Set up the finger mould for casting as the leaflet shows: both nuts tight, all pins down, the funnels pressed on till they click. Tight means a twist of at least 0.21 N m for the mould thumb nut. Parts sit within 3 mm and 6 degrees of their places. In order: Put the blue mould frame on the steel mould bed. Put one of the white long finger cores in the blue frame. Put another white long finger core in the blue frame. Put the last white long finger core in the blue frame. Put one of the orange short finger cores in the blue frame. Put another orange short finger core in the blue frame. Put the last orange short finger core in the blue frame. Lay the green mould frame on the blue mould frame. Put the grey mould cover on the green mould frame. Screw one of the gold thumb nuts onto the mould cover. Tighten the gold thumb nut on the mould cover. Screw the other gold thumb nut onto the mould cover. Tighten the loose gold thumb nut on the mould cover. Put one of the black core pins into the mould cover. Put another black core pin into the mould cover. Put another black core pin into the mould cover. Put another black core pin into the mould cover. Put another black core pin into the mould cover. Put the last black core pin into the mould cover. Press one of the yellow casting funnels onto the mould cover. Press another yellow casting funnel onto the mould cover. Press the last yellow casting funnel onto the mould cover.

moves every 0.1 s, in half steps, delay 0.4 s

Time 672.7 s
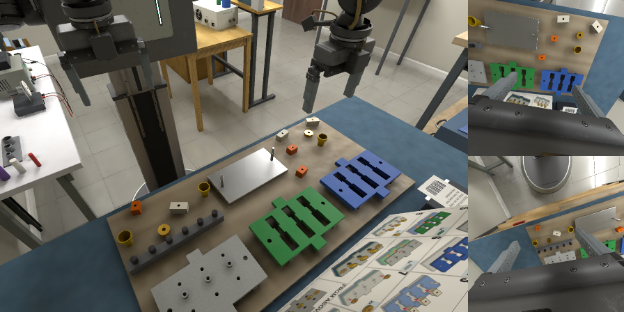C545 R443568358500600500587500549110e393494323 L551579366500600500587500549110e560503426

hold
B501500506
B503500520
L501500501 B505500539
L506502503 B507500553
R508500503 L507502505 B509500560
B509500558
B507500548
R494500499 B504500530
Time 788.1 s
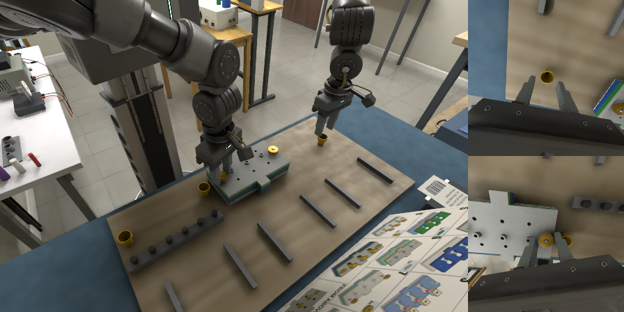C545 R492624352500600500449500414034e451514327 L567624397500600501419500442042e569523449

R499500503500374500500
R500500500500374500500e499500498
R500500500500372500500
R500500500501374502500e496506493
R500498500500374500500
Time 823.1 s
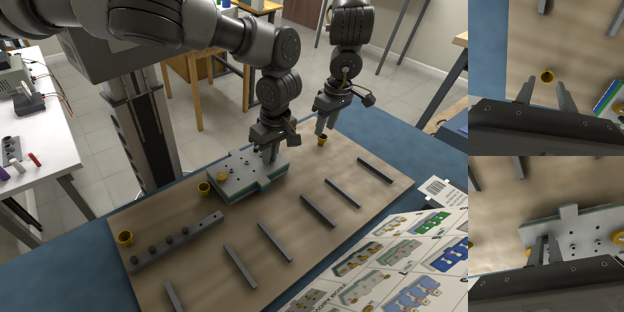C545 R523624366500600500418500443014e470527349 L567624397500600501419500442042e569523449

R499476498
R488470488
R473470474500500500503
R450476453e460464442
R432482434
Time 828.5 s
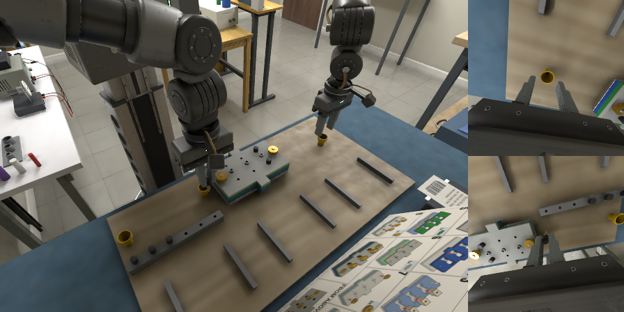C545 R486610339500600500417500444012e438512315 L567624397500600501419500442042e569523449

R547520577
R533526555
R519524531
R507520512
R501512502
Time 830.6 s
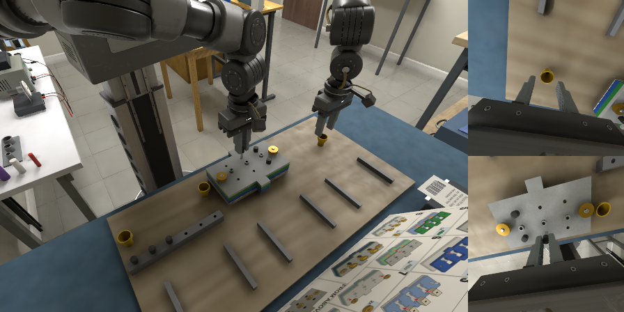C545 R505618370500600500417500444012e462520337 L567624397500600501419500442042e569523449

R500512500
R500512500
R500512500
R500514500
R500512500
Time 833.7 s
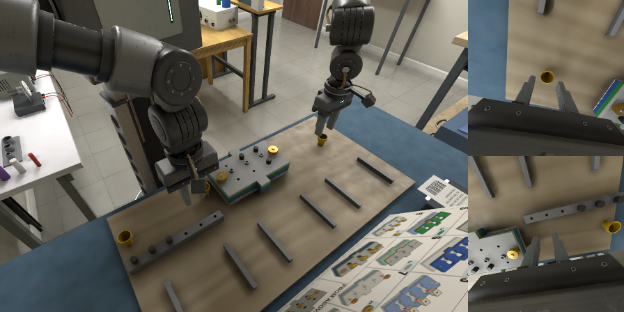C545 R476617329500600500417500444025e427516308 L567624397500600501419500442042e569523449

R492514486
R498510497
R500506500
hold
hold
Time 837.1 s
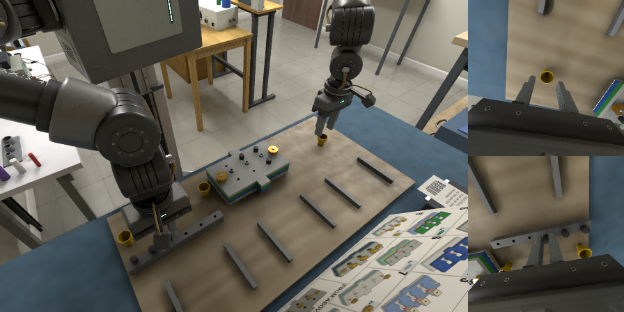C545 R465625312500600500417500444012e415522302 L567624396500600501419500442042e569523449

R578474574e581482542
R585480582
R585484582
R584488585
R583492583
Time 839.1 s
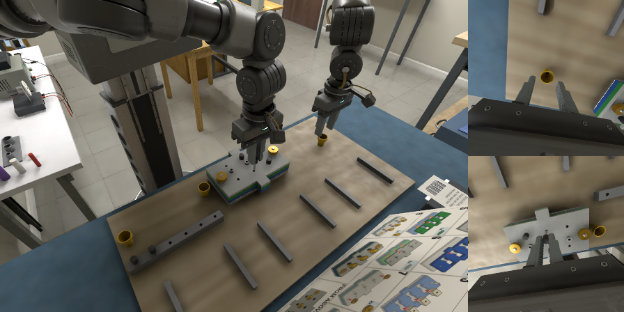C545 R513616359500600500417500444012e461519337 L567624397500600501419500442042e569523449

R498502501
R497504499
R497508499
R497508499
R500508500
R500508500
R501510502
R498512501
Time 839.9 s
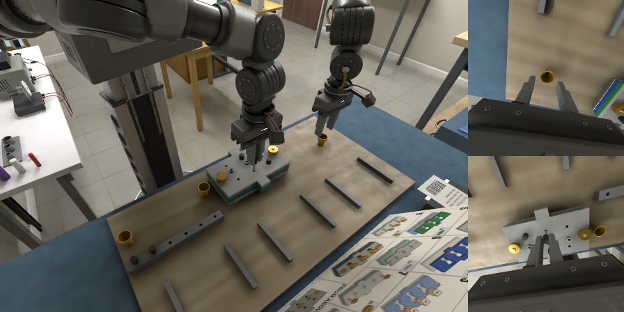C545 R512617359500600500417500444012e461520337 L567624397500600501419500442042e569523449

R500512500
R500512500
R500512500
R498512501
R498512501
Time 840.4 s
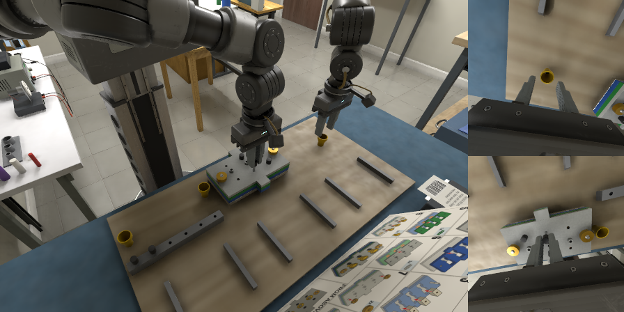C545 R512619359500600500417500444012e462522337 L567624397500600501419500442042e569523449

R498512501
R498514501
R500514500
hold
hold
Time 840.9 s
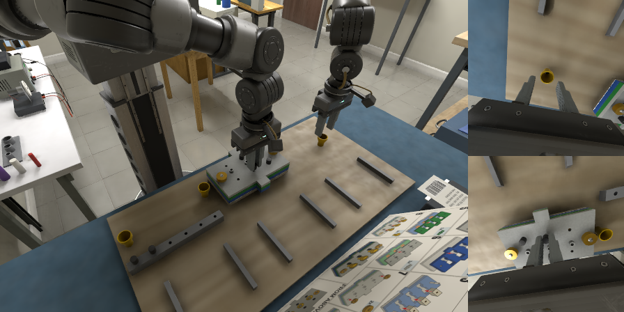C545 R512622359500600500417500444012e462524337 L567624397500600501419500442042e569523449

hold
hold
hold
R497500499
hold
hold
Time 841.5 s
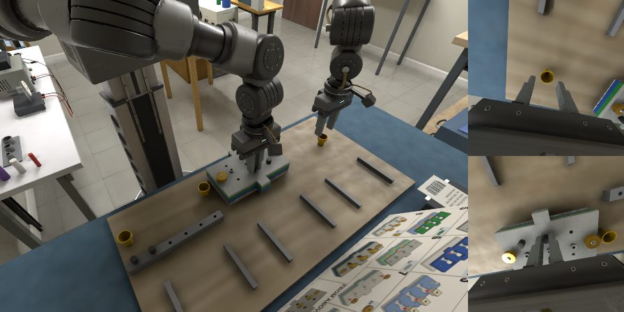C545 R512624359500600500417500444012e463526337 L567624397500600501419500442042e569523449

R499500498500500500514
R499500498500500500510
hold
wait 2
R500488500
R498476501
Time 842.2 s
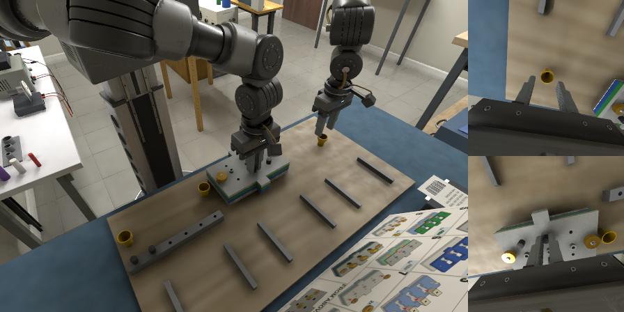C545 R512624359500600500417500444015e462526336 L567624397500600501419500442042e569523449

R486468488
R469470472500500500503
R445476447
R425482431e433468433
R412488417
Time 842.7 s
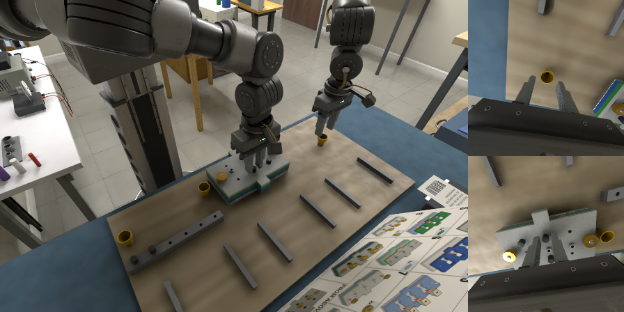C545 R512622359500600500417500444022e462524336 L567624397500600501419500442042e569523449

R410492417
R411496418
R411498418
R410502417
R409502415
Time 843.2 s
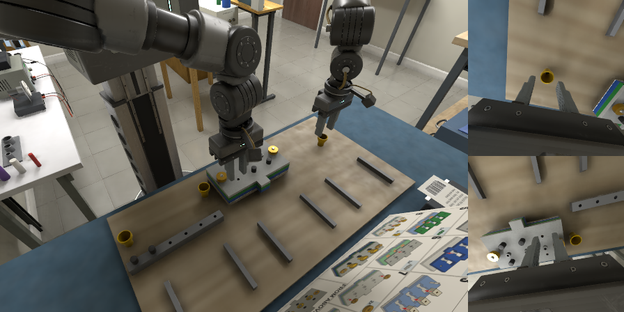C545 R499617346501600500417500444025e449518323 L567624397500600501419500442042e569523449

R409506415e408494456
R410508417
R416512423
R425516431e419522470
R445518447e437528477
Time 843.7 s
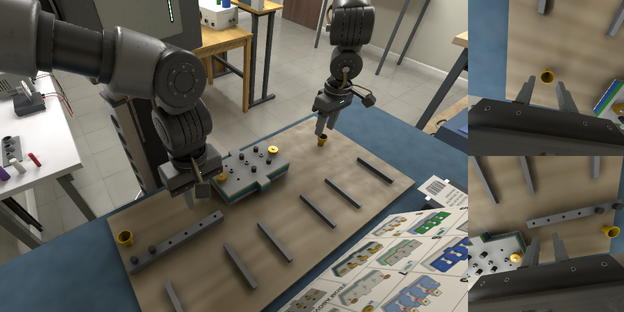C545 R477617326501600500417501444025e427516308 L567624397500600501419500442042e569523449

R464518468e464524487
R484514486e487516494
R495510496
R500506500
hold
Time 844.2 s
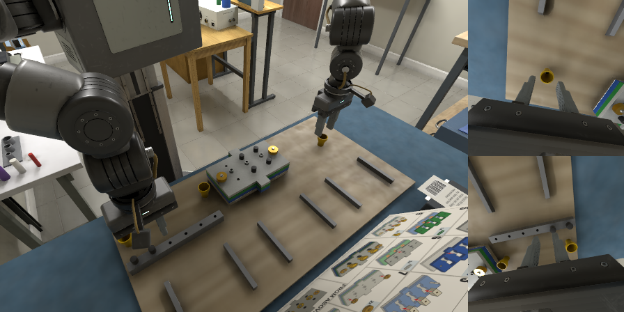C545 R458620308501600500417501444025e407519300 L567624397500600501419500442042e569523449

hold
R500500500
hold
R501504502
R501518502
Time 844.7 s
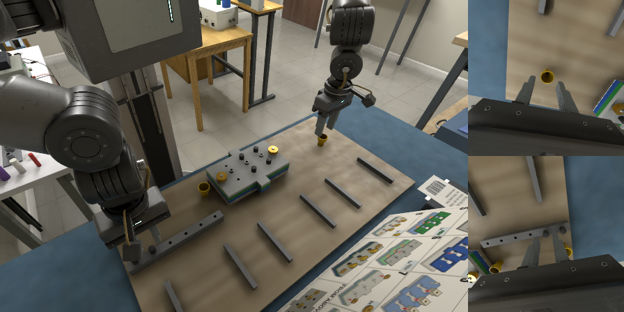C545 R456622306500600500417500444025e404521299 L567624397500600501419500442042e569523449

R502528499
R502526499
R500520500
R498512501
R500506500
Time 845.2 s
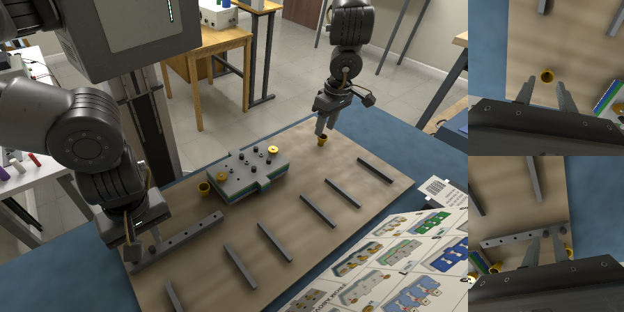C545 R457624307500600500417500444025e405522299 L567624397500600501419500442042e569523449

R500502500
hold
R500500500500500500475
hold
hold
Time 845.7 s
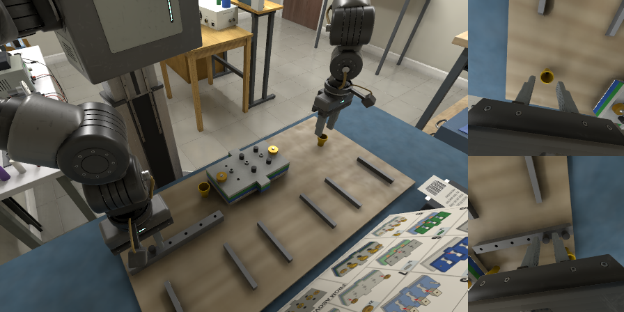C545 R457628306500600500417500444025e406525298 L567624397500600501419500442042e569523449

hold
hold
R500490500
R500476500
R500452500
R499432503
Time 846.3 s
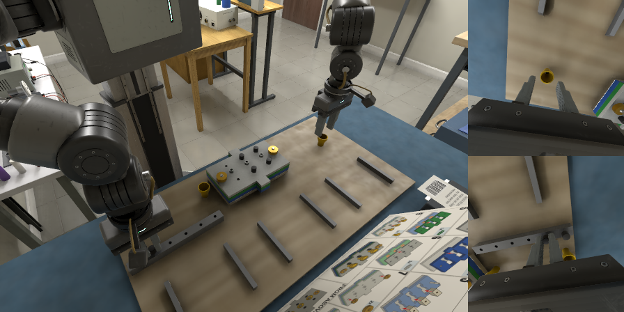C545 R457628306500600500417500444012e406525298 L567624397500600501419500442042e569523449

R509432518
R523444538
R543462563e553468522
R557472582
R565480596
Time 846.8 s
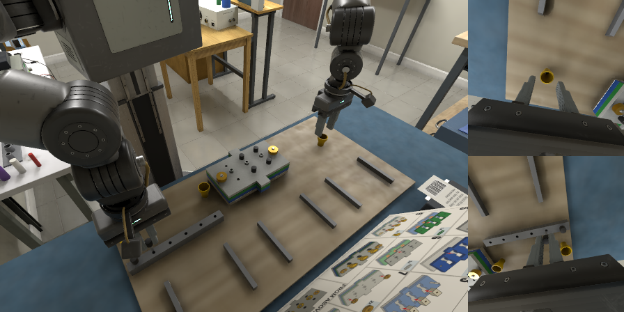C545 R457619307501600500417501444012e404520299 L567624397500600501419500442042e569523449

R566486601
R564492602
R565496599
R566500601
R566502601e592500559
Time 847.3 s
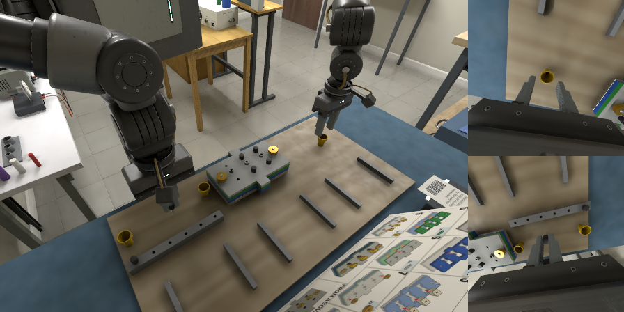C545 R469610324500600500417500444012e416513304 L567624397500600501419500442042e569523449

R566508601
R564512597
R552518581
R538520559
R520520530
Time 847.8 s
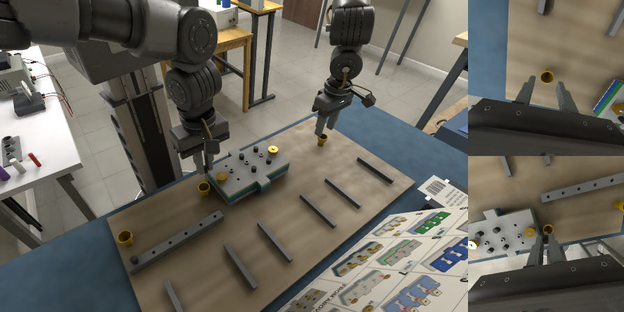C545 R484610348500600500417500444012e437513315 L567624396500600501419500442042e569523449

R507518512500500500500
R501512502
R500508500
hold
hold
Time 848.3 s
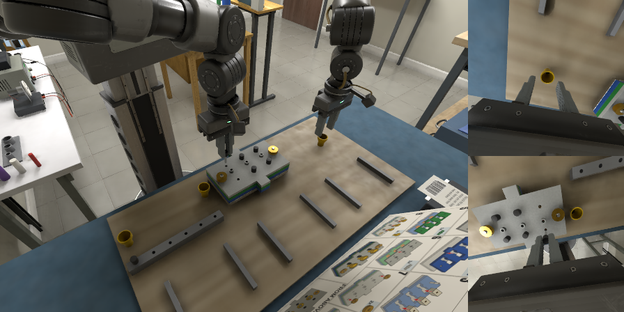C545 R494614363500600500417500444012e453517327 L567624397500600501419500442042e569523449

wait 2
R500502500
R500504500
R500506500
R500508500
R500508500
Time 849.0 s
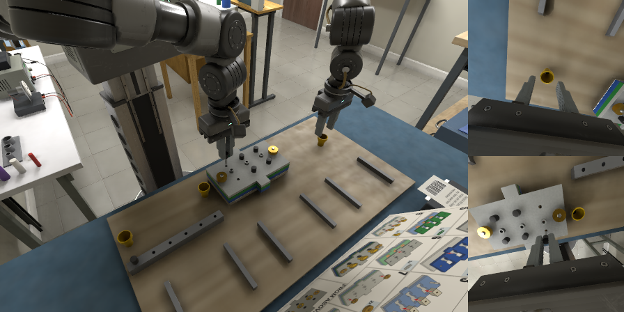C545 R494616363500600500417500444012e454519327 L567624397500600501419500442042e569523449

R500508500
R500508500
R500512500
R500512500
R500512500
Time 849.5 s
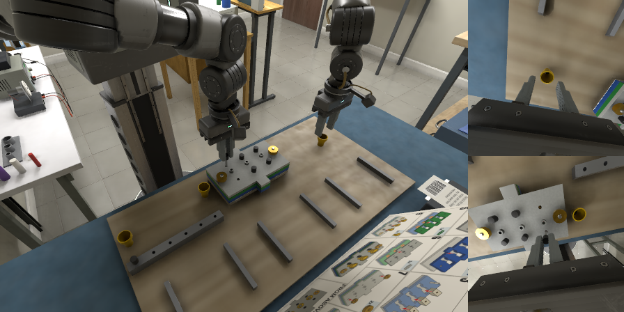C545 R494617363500600500417500444012e454520327 L567624397500600501419500442042e569523449

R500512500
R498514501
R500514500
R500512500
R500512500
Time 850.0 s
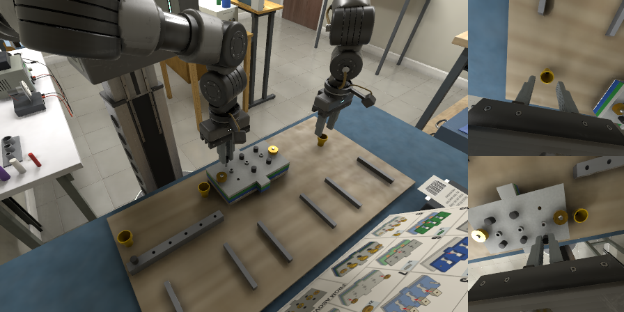C545 R494620363500600500417500444012e454522327 L567624397500600501419500442042e569523449

R500512500
R500510500
hold
hold
R500502500500500500514
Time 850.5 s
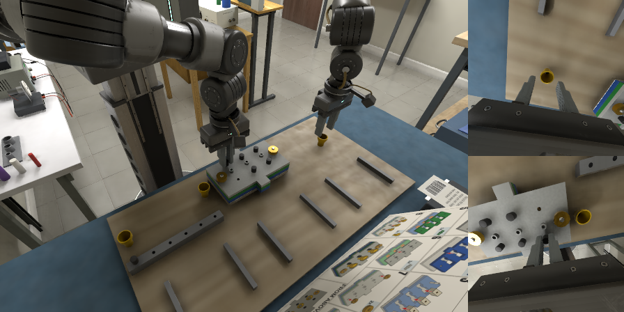C545 R494623363500600500417500444012e455524327 L567624397500600501419500442042e569523449

R500502500500500500510
hold
R500500500
R498496501
R498484501
R495472496
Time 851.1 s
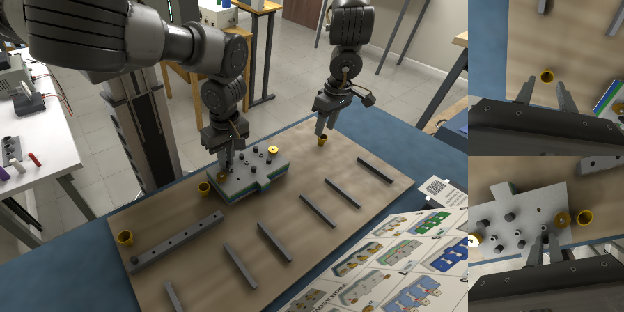C545 R494624363500600500417500444020e455525327 L567624397500600501419500442042e569523449

R485468479
R470472458500500500503e462470469
R450478432e438470449
R435484413e423476439
R426490402
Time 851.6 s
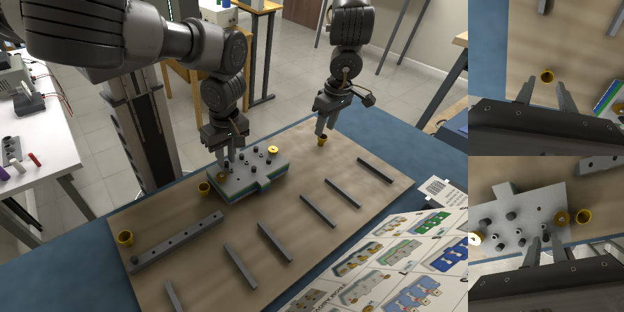C545 R494622363500600500417500444022e454524327 L567624397500600501419500442042e569523449

R425494400
R425496400
R429498403
R426502402e403494456
R425504400
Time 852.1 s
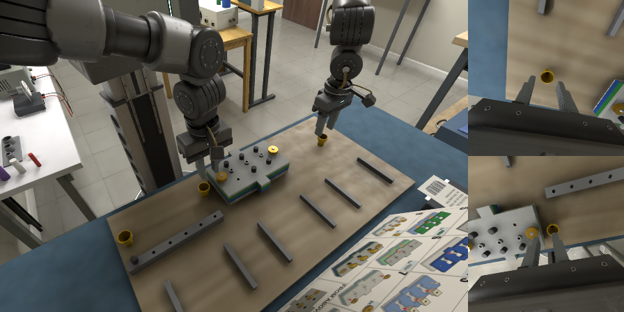C545 R482617347500600500417500444025e440518315 L567624397500600501419500442042e569523449

R425506400
R429508403
R433512409
R441516421
R460520445
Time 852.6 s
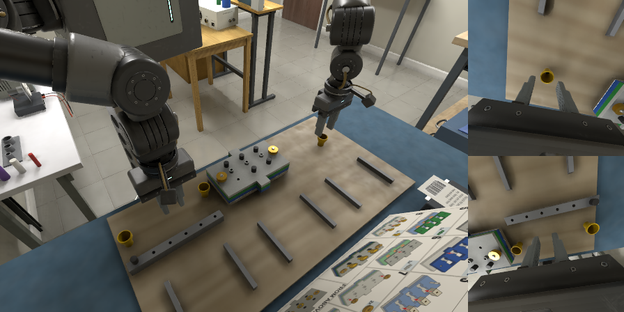C545 R465617323500600500418500443025e416517303 L567624397500600501419500442042e569523449

R477518470
R493514488e491516496
R498508497e493516497
R500506500e496514498
hold
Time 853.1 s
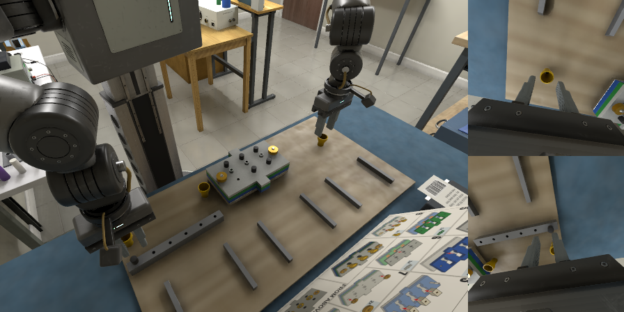C545 R450620303500600500417500444025e397520298 L567624396500600501419500442042e569523449

R500500500
hold
hold
hold
R500514500
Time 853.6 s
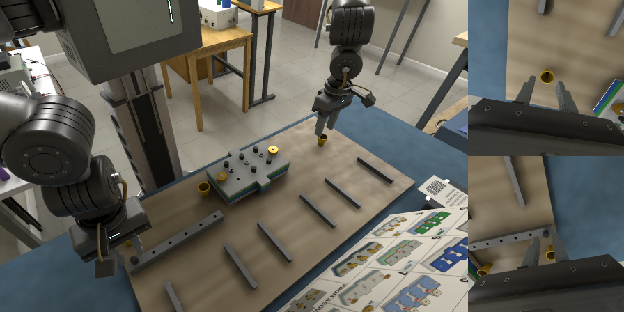C545 R449623301500600500417500444025e396523297 L567624397500600501419500442042e569523449

R499526503
R499530503
R501522502
R500514500
R500508500
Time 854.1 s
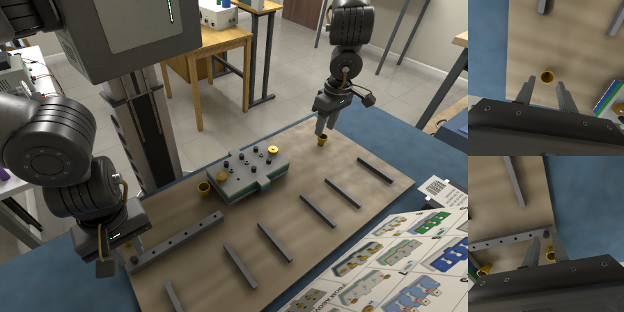C545 R449624301500600500417500444025e396523297 L567624397500600501419500442042e569523449

hold
hold
R500500500500500500475
hold
hold
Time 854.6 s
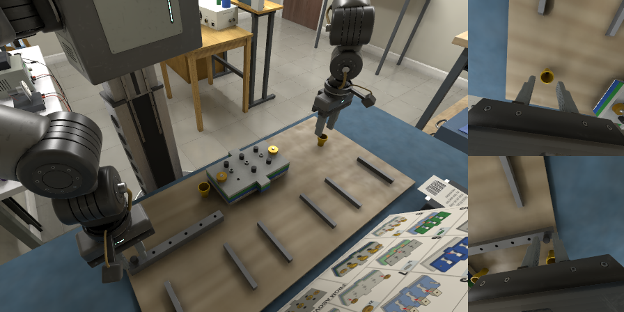C545 R449628301500600500417500444025e397527297 L567624397500600501419500442042e569523449

R498500501
hold
hold
R500498500
R500492500
R500482500
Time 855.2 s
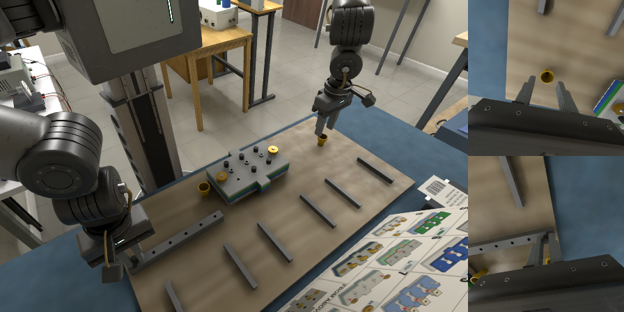C545 R449628301500600500417500444012e397527297 L567624397500600501419500442042e569523449

R500468500
R504456502
R519452519
R539452537
R564460559
R580468573e586474523
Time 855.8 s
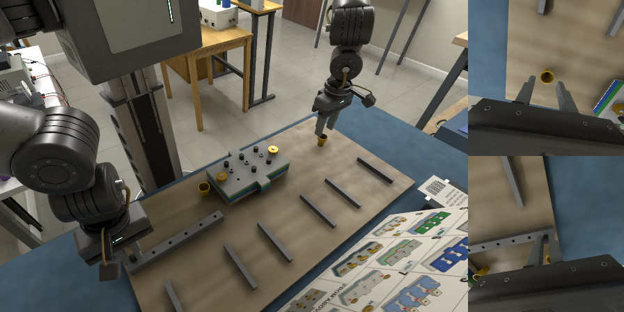C545 R449625301500600500417500444012e396525297 L567624397500600501419500442042e569523449

R589476584
R592482587
R591488588
R592490587
R591494585
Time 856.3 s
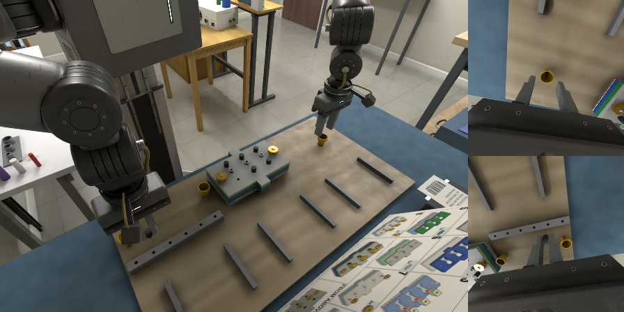C545 R459615311500600500417500444012e406519300 L567624397500600501419500442042e569523449

R592498587e598500557
R591502588e595500564
R589504584
R573508570
R555512553
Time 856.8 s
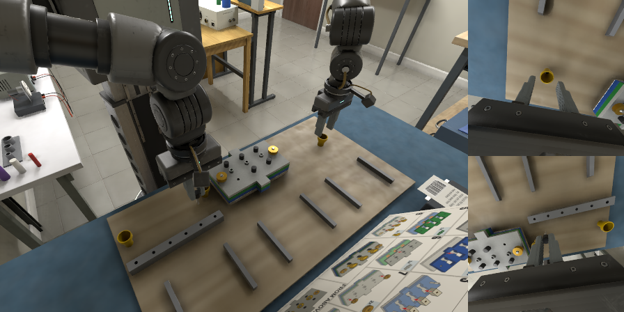C545 R481612332500600500417500444012e431517309 L567624397500600501419500442042e569523449

R532516530
R513516513
R501512502
R500506500
hold
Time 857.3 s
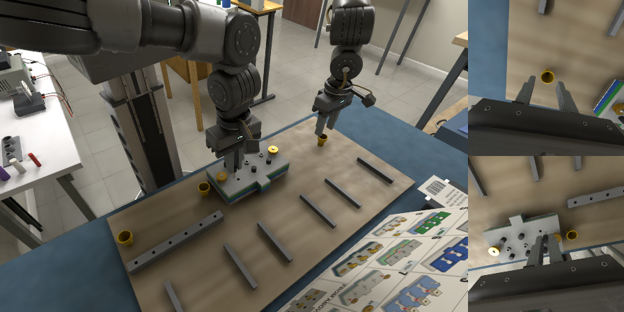C545 R501613350499600500417499444012e451519324 L567624397500600501419500442042e569523449

R500500500
hold
hold
hold
hold
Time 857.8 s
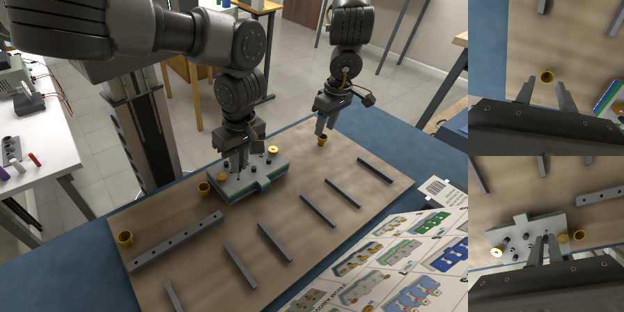C545 R502616352500600500417500444012e453521326 L567624397500600501419500442042e569523449

R498504501
R498506501
R498508501
R500508500
R500508500
R500508500
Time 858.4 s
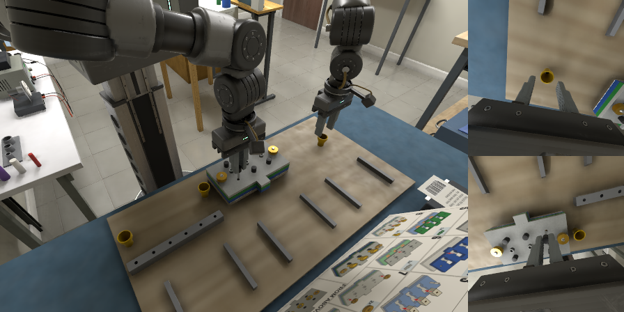C545 R502616352500600500417500444012e453522326 L567624397500600501419500442042e569523449

R500510500
R500512500
R500512500
R500512500
R498512501
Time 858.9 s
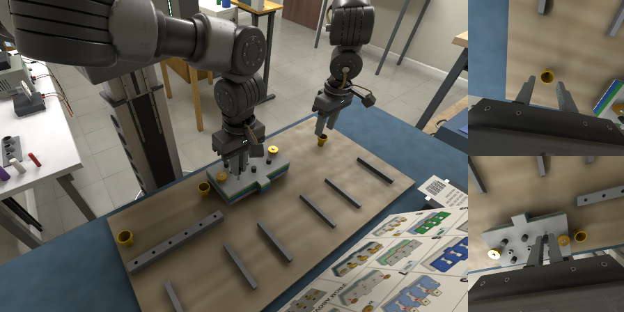C545 R502618352500600500417500444012e453523326 L567624397500600501419500442042e569523449

R498514501
R498514501
R500514500
R500512500
R500510500
